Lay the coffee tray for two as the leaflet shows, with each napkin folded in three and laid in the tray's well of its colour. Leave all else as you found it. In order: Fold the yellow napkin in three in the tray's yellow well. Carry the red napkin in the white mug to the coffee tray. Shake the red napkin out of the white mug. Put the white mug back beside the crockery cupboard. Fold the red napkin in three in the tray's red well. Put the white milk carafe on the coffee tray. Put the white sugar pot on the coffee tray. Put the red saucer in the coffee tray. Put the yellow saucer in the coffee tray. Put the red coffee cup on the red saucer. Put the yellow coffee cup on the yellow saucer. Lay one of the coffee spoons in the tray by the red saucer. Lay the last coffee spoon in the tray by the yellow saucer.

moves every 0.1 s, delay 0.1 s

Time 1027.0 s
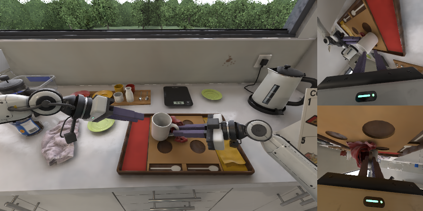C539 R517601331414540532465500406014e613592248 L484585334577552537436561547030e375534262 E497539

L506497499531507497500e493515490
L504494497532505498500e493514489
Re501505501 L501493495532503499500e494514489
L499489494531501500500e494512489
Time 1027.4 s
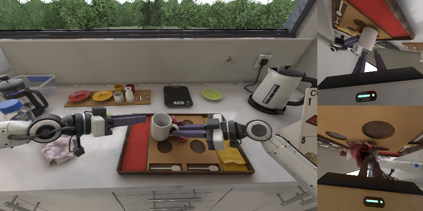C539 R517601331414540532465500406014e613592248 L486583333582528550443533575030e372540258 E497539

L497488493528499501500e495510490
L496490493523498501500
L496491494517498501500
L497494497511498501500
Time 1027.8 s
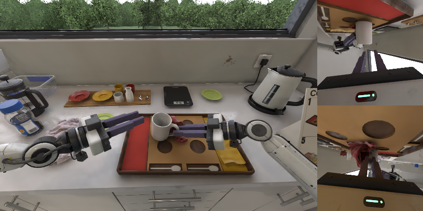C539 R518604331414540531466500406014e615594249 L485581330580510560440504580030e371546252 E497539

L499497498505499500500
hold
hold
hold
R500496501
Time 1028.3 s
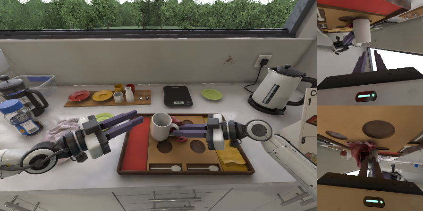C539 R518604331414540531466500406014e615594249 L485580330579507561439501579030e371547252 E497539

R499493502
R498487504 L500501500
R498482505 L500502500501500500500
R498479506
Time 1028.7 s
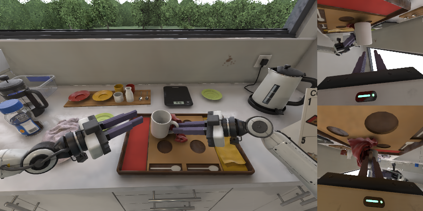C539 R517599333414540531466500406014e615593252 L485581330579506561439500579030e371547252 E497539

R497479506 L500501500
R497479506 L500501500
R497479506 L501502500
R497479507500500501500 L503503500
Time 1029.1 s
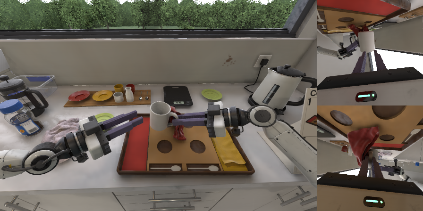C539 R516590336414540531466500406014e614590258 L485581330579506561439500579030e372547252 E497539

R497480508 L505504502500500501500
R497482508 L509506505
R497483508 L513507506
R497485508 L515509507
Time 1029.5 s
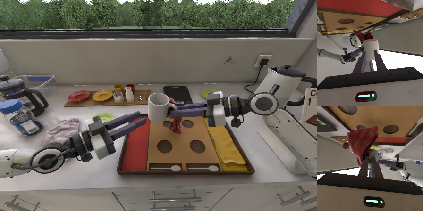C539 R515582339414540531467500406014e612588264 L489584332579507561439500579030e374549257 E497539

R497485508 L517509507
R498486508 L517509508
R498487507 L515509507
R498490505 L511506505
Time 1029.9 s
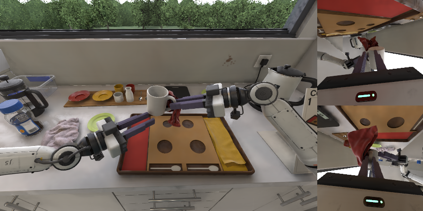C539 R514577343414540531467500406014e610586269 L496588335579507561439500579030e380551265 E497539

R499493503 L507504503
hold
R500498500 L501500500
hold
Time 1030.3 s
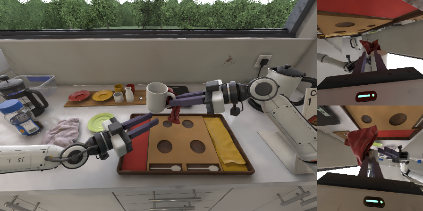C539 R513575343414540531466500406014e609585270 L498589336579507561439500579030e381552267 E497539

hold
R500499500500500500500
hold
hold
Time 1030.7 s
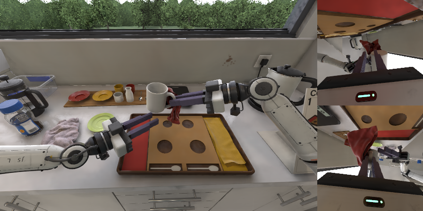C539 R513575343414540531466500406014e609585270 L498589336579507561439500579030e381552267 E497539

hold
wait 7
L500502501500500499500
L501504501501500498510
L503506503502500498500e505507505
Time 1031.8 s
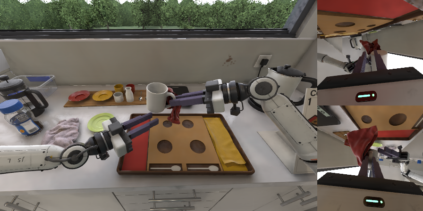C539 R513575343414540531466500406014e609585270 L498589336579506561439500579030e382553267 E497539

L505507505502500497500e508508507
L508506506
L510504507
L511503509500500499500
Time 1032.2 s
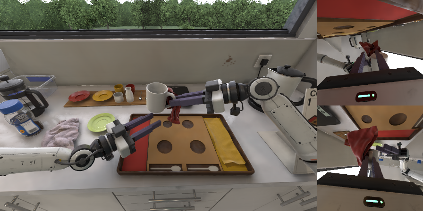C539 R513575343414540531466500406014e609585270 L501592338579502561439500579040e386557271 E497539

L512500510
L512499510
L512500509
L512500508
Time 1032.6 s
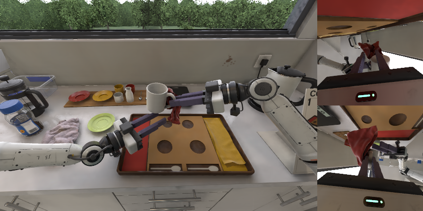C539 R513575343414541531466500406014e609585270 L506593343580501561439501580040e390558275 E497539

L510500508
L507499506
L504500503
L502500501
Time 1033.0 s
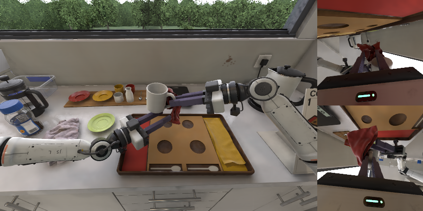C539 R513575343414540531466500406014e609585270 L510593346579501561439501579040e394559278 E497539

hold
hold
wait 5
L501499500
L502499500500500500510
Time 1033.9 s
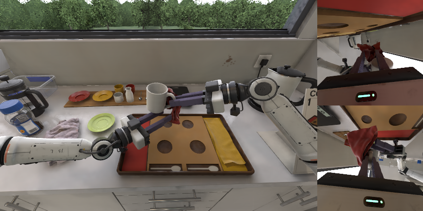C539 R513575343414540531466500406014e609585270 L510593346579501561439501579040e394559278 E497539

L505498500
L507497501501499501500
L508497503
L508499504500500500500
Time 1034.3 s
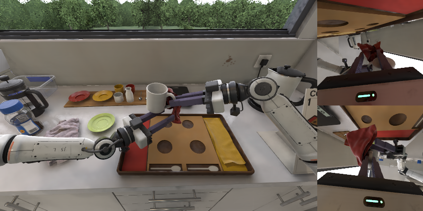C539 R513575343414540531466500406014e609585270 L513592346579502561439500579050e396558280 E497539

L508499505e508498507
L508500505
L508499506
L508499506
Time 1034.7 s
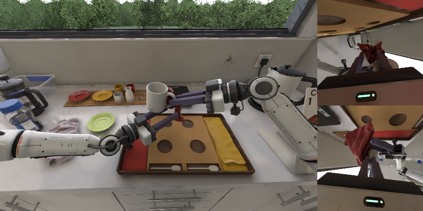C539 R513575343414541531466500406014e609585270 L517591349579501561439500579050e399557283 E497539

L507500506
L507500505
L505500503
L502500502
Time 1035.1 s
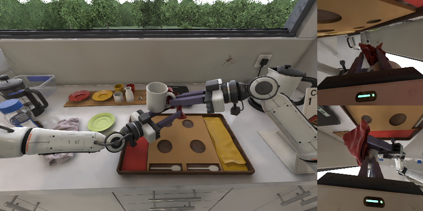C539 R513575343414540531466500406014e609585270 L520591351579502561439500579050e402558284 E497539

hold
hold
hold
hold
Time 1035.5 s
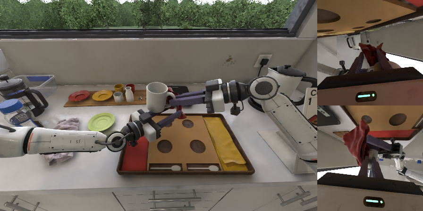C539 R513575343414540531466500406014e609585270 L520591351579502561439500579050e402558284 E497539

hold
L500500500500500500490
L500500500500500500490
L501500500500500500490
hold
L500500500500500500490
L499500500500500500490
L499500500500500500490
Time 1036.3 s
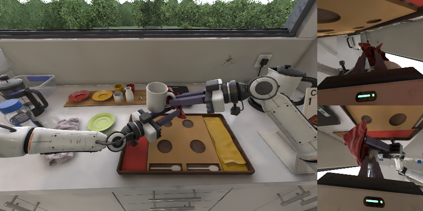C539 R513575343414540531466500406014e609585270 L520591351579502561439500579030e402558284 E497539

L500500499500500500490
L500500499500500500490
L500500500500500500490
L500500500500500500494
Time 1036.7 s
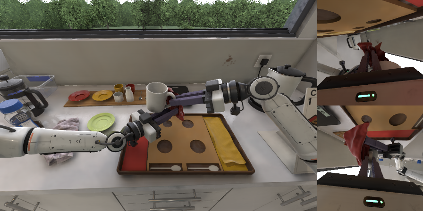C539 R513575343414540531466500406014e609585270 L520591351579502561439500579010e402558284 E497539

L501499500500500500495
hold
hold
hold
